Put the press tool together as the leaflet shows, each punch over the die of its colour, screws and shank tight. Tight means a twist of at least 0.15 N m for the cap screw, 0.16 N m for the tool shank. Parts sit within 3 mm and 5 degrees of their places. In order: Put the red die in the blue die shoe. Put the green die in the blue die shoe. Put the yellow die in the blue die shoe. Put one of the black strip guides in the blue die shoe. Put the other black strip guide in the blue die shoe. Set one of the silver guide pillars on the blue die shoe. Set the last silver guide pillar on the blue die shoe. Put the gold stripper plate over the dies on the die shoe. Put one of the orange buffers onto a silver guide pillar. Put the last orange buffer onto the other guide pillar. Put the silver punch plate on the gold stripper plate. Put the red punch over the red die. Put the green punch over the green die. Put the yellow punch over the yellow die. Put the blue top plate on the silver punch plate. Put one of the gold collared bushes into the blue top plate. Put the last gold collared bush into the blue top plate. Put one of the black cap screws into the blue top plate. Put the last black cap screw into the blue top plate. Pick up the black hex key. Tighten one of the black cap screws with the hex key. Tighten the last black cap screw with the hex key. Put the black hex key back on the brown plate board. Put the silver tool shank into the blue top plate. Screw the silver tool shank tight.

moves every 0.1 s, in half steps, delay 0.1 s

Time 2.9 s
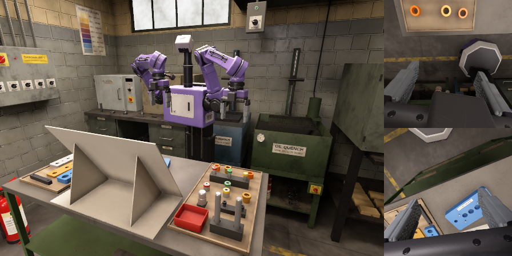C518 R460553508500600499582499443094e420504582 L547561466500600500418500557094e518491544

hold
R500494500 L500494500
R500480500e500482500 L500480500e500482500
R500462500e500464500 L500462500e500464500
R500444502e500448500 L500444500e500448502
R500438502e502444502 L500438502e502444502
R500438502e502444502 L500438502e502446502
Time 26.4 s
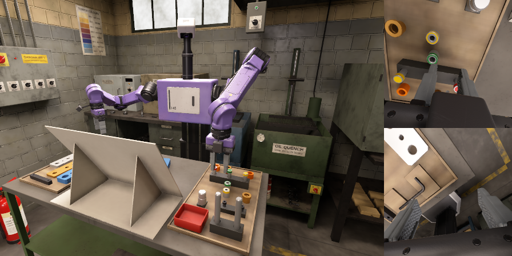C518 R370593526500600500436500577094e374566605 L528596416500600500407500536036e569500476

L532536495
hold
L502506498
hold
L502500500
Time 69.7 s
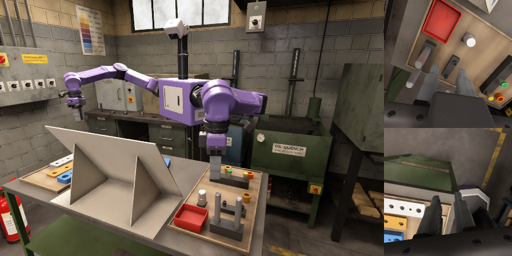C518 R339578531500600500501500600023e379513604 L517578381500600500508500600031e562540449

R492498496500496500500 L500488496
R486496490500490500500 L502476488
R480502485500480500500 L503470468e474456489
R480512485500468500500 L504476450e457446480
R482522489500460500500 L502494436500498500500e443444478
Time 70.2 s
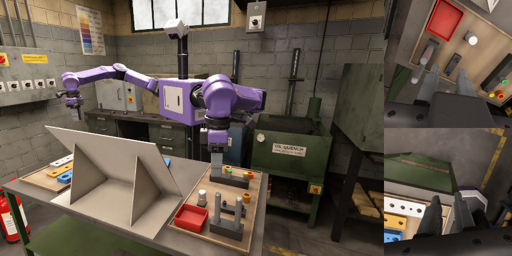C518 R337578529500600500493500600023e379513602 L518574378500600500508500600031e561536449

R484526489500456500500 L502512436500498500497
R484526491500456500500 L504526450
R486528492500456498500 L503530470
R488526492500456500500 L502522486
R490528492500456500500
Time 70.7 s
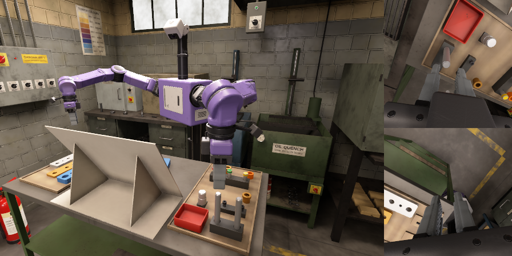C518 R334583527500600500462500593023e378517598 L518578367500600501507499600028e550528445

R490526494500456500500
R490530496500458498500
R490536494500466500500
R492540494498476500500
R496530496498486500500
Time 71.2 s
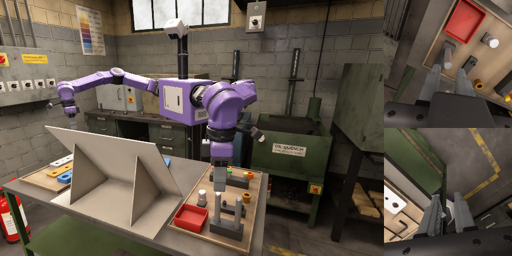C518 R332590526500600501437500577023e377520594 L518578367500600500507500600028e550528444

R498516500
hold
hold
hold
L500516500
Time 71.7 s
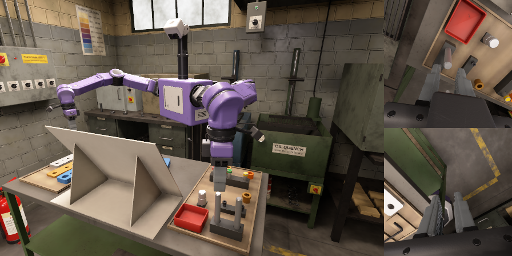C518 R331593526501600500433500575023e377522594 L518578367500600500507500600028e550528444

L498532500
L498552500
L498560500
L500556500
L500542500
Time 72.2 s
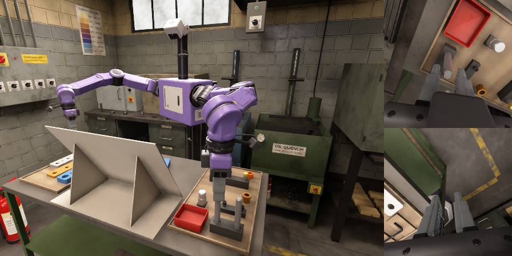C518 R331593525501600500433500575023e377522594 L518587367500600500507500600028e550530444

L500524500
R500500500
hold
hold
L500498500500500500472
hold
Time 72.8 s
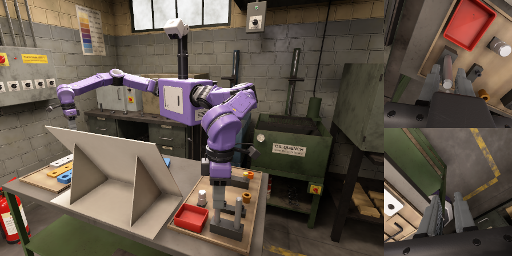C518 R331593525501600500433500575023e377522594 L518591367500600500507500600028e550531444

hold
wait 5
L498498502
hold
hold
hold
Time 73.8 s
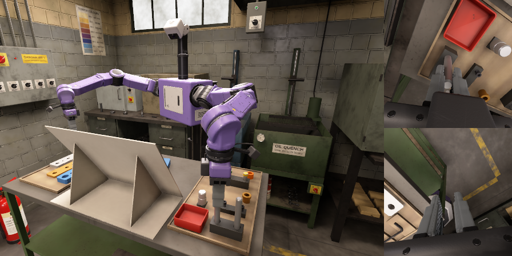C518 R331593525501600500433500575023e377522594 L518591367500600500507500600015e550531444

L500476502
L500454502
L494430510
L485422523
L466428551
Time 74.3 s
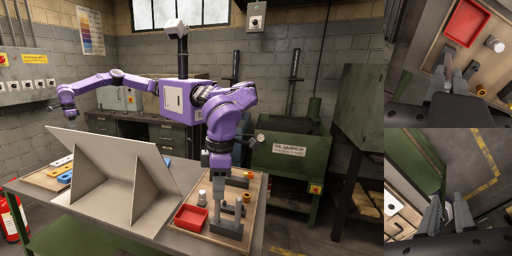C518 R331593525501600500433500575023e377522594 L518584367500600500507500600015e550530444

L447442578
L432458602e545528518
L422466611e538540513
L416472615
L414476613
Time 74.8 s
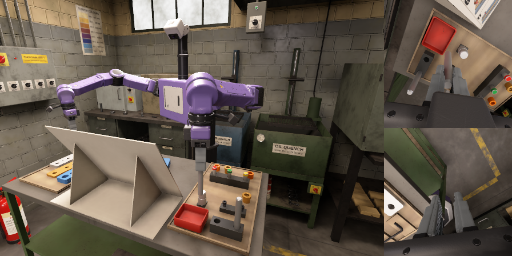C518 R331593525501600500433500575023e377523594 L505573385500600499507501600015e558533448

L410480613
L408482613
L404484613
L402486611
L400490607
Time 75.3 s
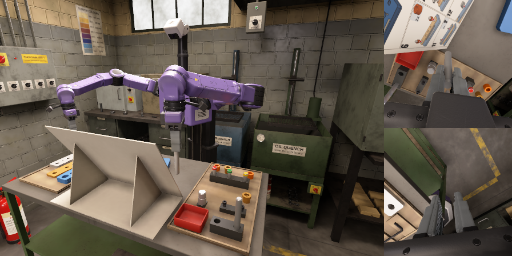C518 R331593525501600500433500575023e377522594 L486569408500600500507500600015e558532448

L398492605
L396494602
L392498602
L391502598e418436497
L389506598e408436503
